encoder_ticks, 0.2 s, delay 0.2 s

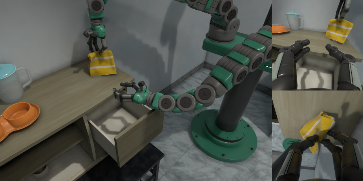R joints 20 24 3 2 0 33 53, 763 -544 917, 7 0 -100, 18 -98 1, 8, tips 0 -5 144, 12 32 146, -12 8 147. L joints -20 30 2 9 -70 -22 139, 832 -320 839, 26 -97 0, -97 -26 0, 42, tips 0 30 146, 12 -29 147, -12 -29 146. Camera 1279 233 1407, -55 -55 -64, -70 72 -2
2280,2316,2088,2067,2044,2424,2646,8,0,-5,144,12,32,146,-12,8,147,1818,2395,2071,2147,1248,1801,3632,42,0,30,146,12,-29,147,-12,-29,146

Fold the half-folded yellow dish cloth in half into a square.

2278,2320,2065,2036,2069,2464,2571,0,0,3,140,12,32,146,-12,-5,143,1818,2395,2071,2147,1248,1801,3632,42,0,31,146,12,-29,147,-12,-29,146
